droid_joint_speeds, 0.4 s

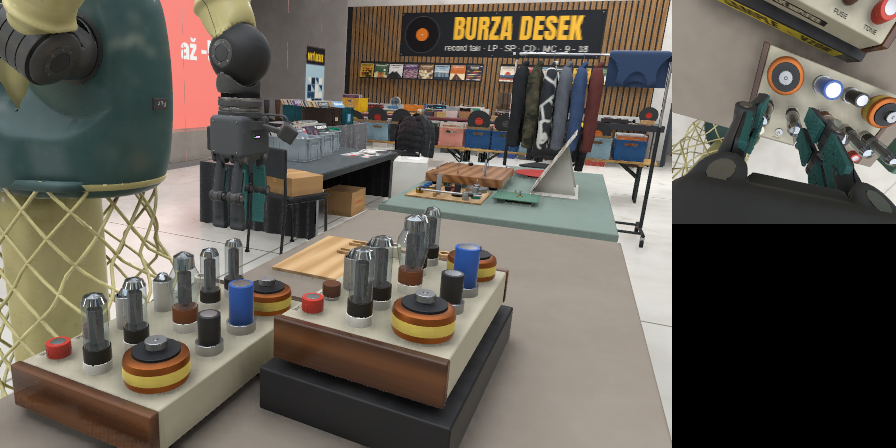R joints 147 13 -14 121 -7 -24 -6, 599 -406 218, 0 0 -100, -12 -99 0, 49. Torso joints 723. Base. Camera 941 -1129 409, -25 94 -25, 96 27 4

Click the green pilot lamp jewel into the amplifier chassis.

[-0.20, -0.29, 0.31, -0.08, 0.17, 0.04, 0.23, 0.61, 0.000, 0.000, 0.000, 0.000]
